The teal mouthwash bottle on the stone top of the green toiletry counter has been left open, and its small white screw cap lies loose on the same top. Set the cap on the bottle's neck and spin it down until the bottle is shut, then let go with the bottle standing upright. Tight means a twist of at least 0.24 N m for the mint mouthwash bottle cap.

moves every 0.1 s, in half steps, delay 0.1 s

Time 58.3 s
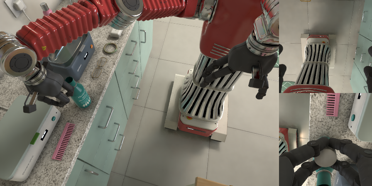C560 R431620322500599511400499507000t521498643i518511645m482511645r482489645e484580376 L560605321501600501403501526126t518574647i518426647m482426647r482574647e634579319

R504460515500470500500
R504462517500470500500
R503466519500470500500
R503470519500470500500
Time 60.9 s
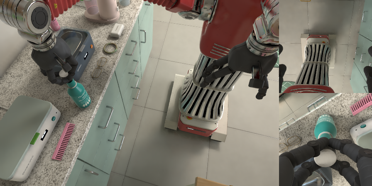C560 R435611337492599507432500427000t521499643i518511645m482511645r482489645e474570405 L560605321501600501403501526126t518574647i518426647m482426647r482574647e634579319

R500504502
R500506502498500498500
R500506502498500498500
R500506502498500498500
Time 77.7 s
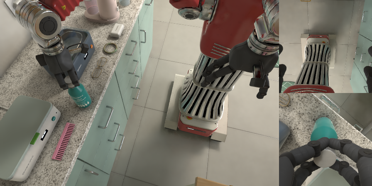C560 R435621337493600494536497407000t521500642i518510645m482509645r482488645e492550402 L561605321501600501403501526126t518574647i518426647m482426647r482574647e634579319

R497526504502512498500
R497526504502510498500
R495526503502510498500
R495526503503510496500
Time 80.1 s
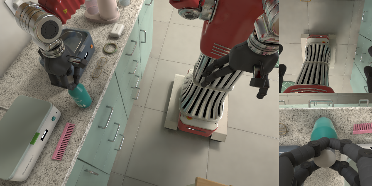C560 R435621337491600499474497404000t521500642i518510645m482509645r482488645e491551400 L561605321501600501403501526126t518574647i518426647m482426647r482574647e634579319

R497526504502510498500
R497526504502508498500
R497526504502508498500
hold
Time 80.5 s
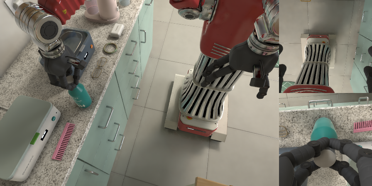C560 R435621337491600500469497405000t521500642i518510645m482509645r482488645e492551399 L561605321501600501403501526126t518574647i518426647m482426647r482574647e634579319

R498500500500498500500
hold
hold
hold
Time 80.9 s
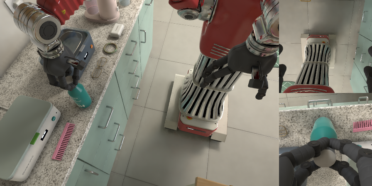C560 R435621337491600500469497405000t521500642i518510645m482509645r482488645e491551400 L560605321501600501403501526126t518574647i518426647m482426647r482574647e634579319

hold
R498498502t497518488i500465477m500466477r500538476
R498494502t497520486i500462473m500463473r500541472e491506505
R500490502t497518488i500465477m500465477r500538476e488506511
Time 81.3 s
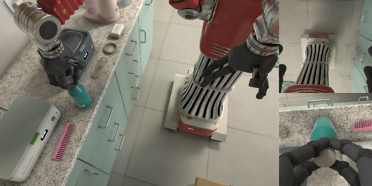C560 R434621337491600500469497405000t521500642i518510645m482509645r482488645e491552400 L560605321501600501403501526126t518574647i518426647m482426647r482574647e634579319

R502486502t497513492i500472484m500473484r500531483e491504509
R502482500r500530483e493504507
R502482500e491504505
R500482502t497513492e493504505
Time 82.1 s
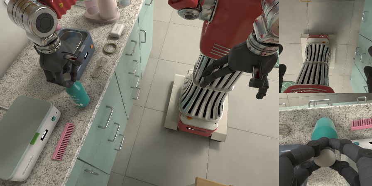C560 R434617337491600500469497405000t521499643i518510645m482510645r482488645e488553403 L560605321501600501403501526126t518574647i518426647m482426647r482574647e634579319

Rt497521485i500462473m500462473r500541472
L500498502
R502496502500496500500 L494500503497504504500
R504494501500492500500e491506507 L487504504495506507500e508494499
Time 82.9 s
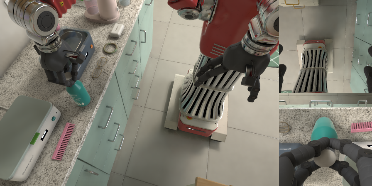C560 R436616336491600499478497403000t521500642i518510645m482509645r482488645e486554405 L555608321491599495406493534126t518574647i518426647m482426647r482574647e637577319

R512490500500484500500 L475514505490512517500e515496496
R512488500500484500500e492504511 L473514506487514518500
R514490500500482500500e490508515 L471516506487516518500
R516490500500482500500e492506515 L469516506487516520500
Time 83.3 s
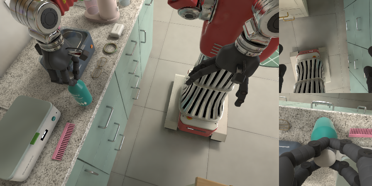C560 R438614336491600498490497401000t521500642i518510645m482509645r482488645e485554408 L548611322478597488411485544126t518574647i518426647m482426647r482574647e639577318

R518488500500480500500 L469516506487516520500
R520488499500480500500 L469516506487516522500
R522488499500480500500 L465518505485516522500
R524490499500480500500 L463520505485518524500
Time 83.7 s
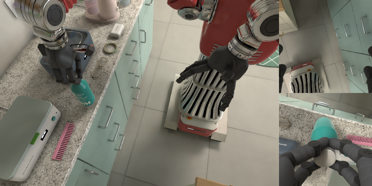C560 R442613335491600497504497400000t521500642i518510645m482509645r482488645e485554410 L541615322462591482420477556126t518574647i518426647m482426647r482574647e641582316

R524490499500478500500e492502513 L465518505485518524500
R528490500500478500500e486510516 L465518505485520524500
R529490498500478500500e490508515 L463518507485520524500e504544484
R529492498500478498500 L463518507485520524500e504552484
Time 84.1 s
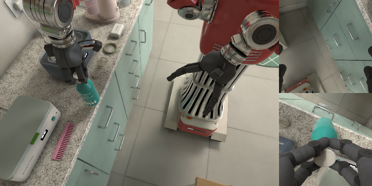C560 R448612335492600496520498402000t521500642i518510645m482509645r482488645e484555413 L532619323444580479433472569126t518574647i518426647m482426647r482574647e642589313

R533490496500476498500 L463516507484520526500
R535490499500476500500 L463518507484520526500
R535492499500476500500 L461520507482520526500
R533492496500476500500 L461516505484518526500
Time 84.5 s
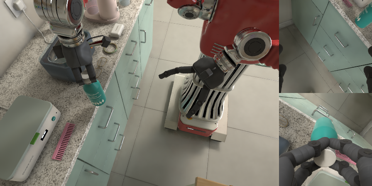C560 R454610334493600495536498407000t521500642i518510645m482509645r482488645e484553415 L523623323428566480449470581126t518574647i518426647m482426647r482574647e642598310

R535494499500476500500 L461514505484520528500
R535492499500478500500 L465514505484520526500
R537492497500478500500 L465514505482520526500
R537492495500476500500e494510503 L463514505484520526500
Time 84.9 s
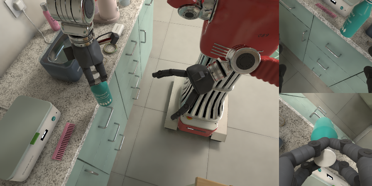C560 R462610333494600494552498415000t521500642i518510645m482509645r482488645e485552416 L514626324414549484467473590126t518574647i518426647m482426647r482574647e643608309

R533492496500478500500e485518504 L463512505485518524500
R531494498500480500500e490514503 L463512505485518524500
R531494498500480500500 L465510505485518524500
R533494496500478500500 L467512506487516522500
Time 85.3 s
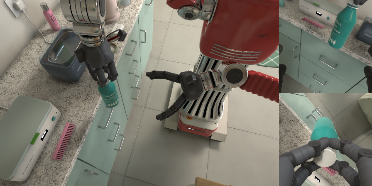C560 R469609332494600493565498424000t521500642i518510645m482509645r482488645e483555417 L506629325406533492484479596126t518574647i518426647m482426647r482574647e641619310

R531494496500480500500 L467510506487516520500
R529496498500482500500 L465508505487516520500
R527494498500482500500 L467506504487516520500
R525494495500482500500 L469506504487514518500
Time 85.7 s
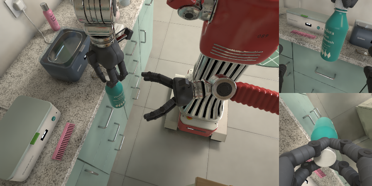C560 R475609330495600492576499435000t521500642i518510645m482509645r482488645e483554417 L498631326401517502500488599126t518574647i518426647m482426647r482574647e638626311

R523496497500484500500 L471506504490512517500
R521496497500486500500 L471506504490512517500
R520494499500488500500 L471504504490512515500
R518496498500488500500 L473504504492510513500t500498500i500502500m500502500r500498500
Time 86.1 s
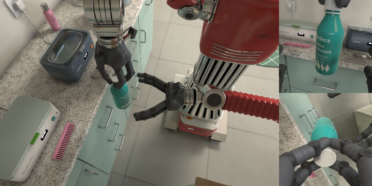C560 R479609329496600492582499443000t521500642i518510645m482509645r482488645e484554416 L491632327401506510509496599126t518574647i518426647m482426647r482574647e633629314

R514496498500490500500 L475500505492508511500t500495500i500505500m500505500r500495500
R512496500500490500500 L475502505492508511500t500492500i500508500m500508500r500492500
L477498505t500490500i500510500m500510500r500490500
R502496502 L481500505t500490500i500511500m500511500r500489500
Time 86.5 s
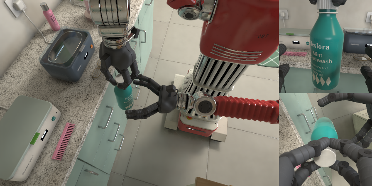C560 R481609329496600492585499447000t521500642i518510645m482509645r482488645e484554415 L487633327401501514514500599115t518566647i518434647m482434647r482566647e628630316

L481496505t500492500i500504500m500504500r500496500
L484498502t500498500i500504500m500504500r500496500
L485498504t500502500
R502496502 L487498504t500501500
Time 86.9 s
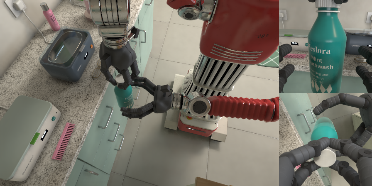C560 R481609329496600492585499447000t521500642i518510645m482509645r482488645e484554415 L483633328401501514514500599103t518560647i518441647m482441647r482559647e624629318

L487496504i500504500m500504500r500496500
L490496503t500489501i500517501m500517501r500483501
Lt500498500i500500499m500500499r500500499
Li500496499m500496499r500504499
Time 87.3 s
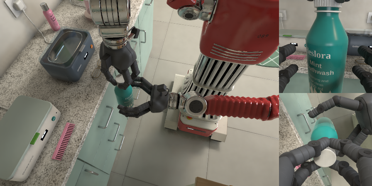C560 R481609329496600492585499447000t521500642i518510645m482509645r482488645e484554415 L481633329401501514514500599087t518554648i518451647m482451647r482549647e622628319

Lt500504499i500491499m500491499r500509499
hold
hold
hold
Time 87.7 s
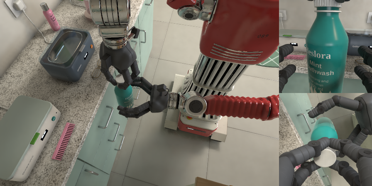C560 R481609329496600492585499447000t521500642i518510645m482509645r482488645e484554415 L481633328401501514514500599099t518558647i518442646m482442646r482558646e622628319

L500496502
L502494502
L501494504
hold
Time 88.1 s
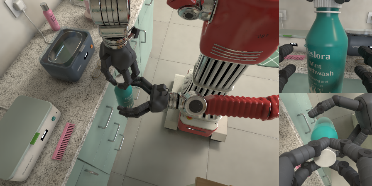C560 R481609329496600492585499447000t521500642i518510645m482509645r482488645e484554415 L481632329401501514514500599099t518558647i518442647m482442647r482558646e622628319

hold
hold
R502496502500486500500 L502498502t500494500i500504500m500504500r500496500
R502496502500472500500 L504498503t500490500i500507500m500507500r500493500
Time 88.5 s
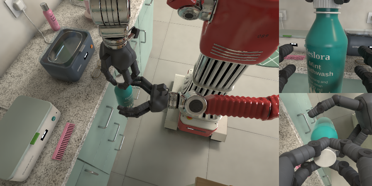C560 R481609329497600492587499450000t521500642i518510645m482509645r482488645e484554415 L481632329401501514514500599098t518557647i518443646m482443646r482557646e622628319

R500496502500464500500 L506496503t500488500i500510500m500510500r500490500
R500496502500464500500 Li500511500m500511500r500489500
R500496502500468500500 L503496505t500497500i500512500m500512500r500488500
R502496502500474500500 Lt500508500i500501500m500501500r500499500
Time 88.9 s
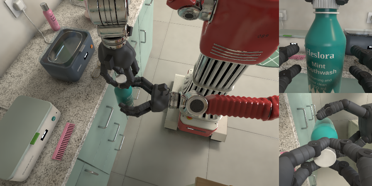C560 R481609329499600491596499473000t521500642i518510645m482509645r482488645e482556416 L482632329401501514514500599074t518545647i518455646m482455646r482545646e623629318

R502496502500486500500 Lt500505500i500501500m500501500r500499500
Lt500500499
Lt500494500
Lt500491500i500512499m500512499r500488499
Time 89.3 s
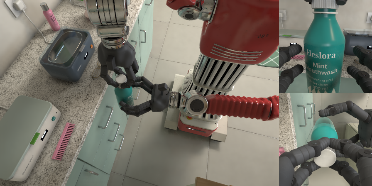C560 R482609329499600491598499479000t521500642i518510645m482509645r482488645e482556415 L482632329401501514514500599075t518547646i518456646m482456646r482544646e623629318

Lt500498500i500502500m500502500r500498500
Lt500497500i500503500m500503500r500497500
Lt500495500i500502500m500502500r500498500
Lt500495500i500505500m500505500r500495500
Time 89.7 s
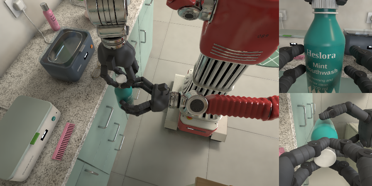C560 R482609329499600491598499479000t521500642i518510645m482509645r482488645e482556415 L482632329401501514514500599063t518541647i518461646m482461646r482539646e623629318

Lt500495500
Lt500495500i500505500m500505500r500495500
Lt500495500i500499500m500500501r500495500
Lt500495500m500499500r500500501
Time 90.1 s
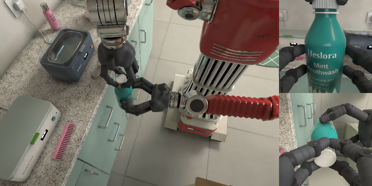C560 R482609329500600492598499479000t521500642i518510645m482509645r482488645e482556415 L482632329401501514514500599056t518535647i518463646m482463647r482535646e623629318

Lt500495500r500501500
Lt500499500i500501500m500501500r500499500
Lt500492498i500515498m500515497r500486497
Lt500483496i500528494m500528493r500473493
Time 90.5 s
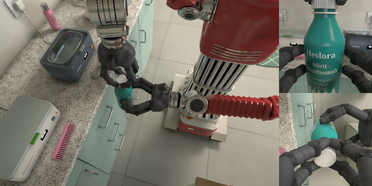C560 R482609329499600491598499479000t521500642i518510645m482509645r482488645e482556415 L482632329401501514514500599055t518533647i518463646m482463647r482534646e623629318

Lt500476492i500536489m500536488r500466488
Lt500477493m500534490
Li500533490
Lr500467489
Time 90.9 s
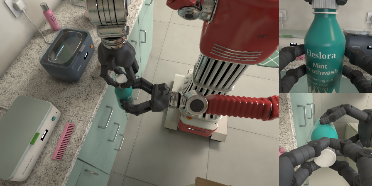C560 R482609329500600491598499479000t521500642i518510645m482509645r482488645e482556415 L482632329401501514514500599052t518532646i518465646m482465646r482533646e623629318

hold
hold
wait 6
R500496502498502500500
R500496502498506500500
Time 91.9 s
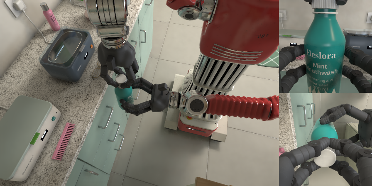C560 R482609329500600491598498478000t521500642i518510645m482509645r482488645e481556416 L482632329401501514514500599052t518532646i518465646m482465646r482532646e623629318

R500496502500510500500
R502494502500510502500
R502496500500510502500
R500496502500510500500
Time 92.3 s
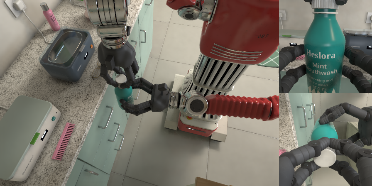C560 R482609329499600491596499472000t521500642i518510645m482509645r482488645e482556416 L482632329401501514514500599051t518532646i518464646m482465646r482532646e623628318

R500496502500508500500
Li500534489m500534489
R502496502498504502500
R500496502498506500500
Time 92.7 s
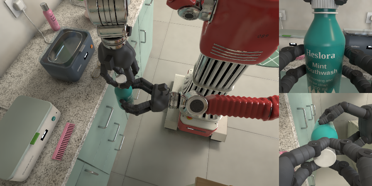C560 R482609329499600491595499469000t521500642i518510645m482509645r482488645e482555416 L482632329401501514514500599051t518532646i518464646m482465646r482532646e623628318

R500496502500506500500
hold
R502496500500504502500
R502494502500506502500
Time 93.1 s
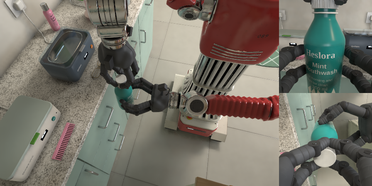C560 R481609329498600492594499466000t521500642i518510645m482509645r482488645e483555415 L482632329401501514514500599051t518532646i518464646m482465646r482532646e623628318

hold
R500496502498504500500
R500496502498506500500
hold
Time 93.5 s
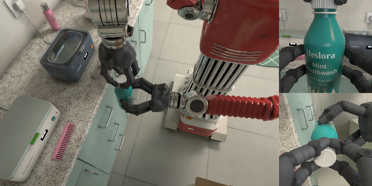C560 R481609329498600491593498464000t521500642i518510645m482509645r482488645e483555416 L482632329401501514514500599051t518532646i518464646m482465646r482532646e623628318

R502496502500506500500
hold
R500496502500504502500
R500496502500506502500
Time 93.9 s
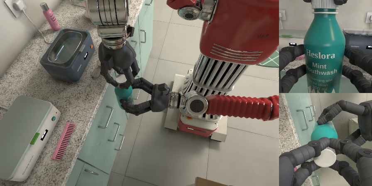C560 R481609329498600492593499462000t521500642i518510645m482509645r482488645e483555415 L482632329401501515515500599051t518532646i518464646m482465646r482532646e623628318

hold
R500496502498506500500
R500496502498506500500
R500494502500506500500
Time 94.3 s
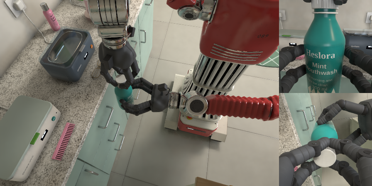C560 R481609329498600491591498460000t521500642i518510645m482509645r482488645e483554416 L482632329401501515515500599051t518532646i518464646m482465646r482532646e623628318

R500494500500506500500
hold
R502496502500500500500 L500498502500500500500
hold
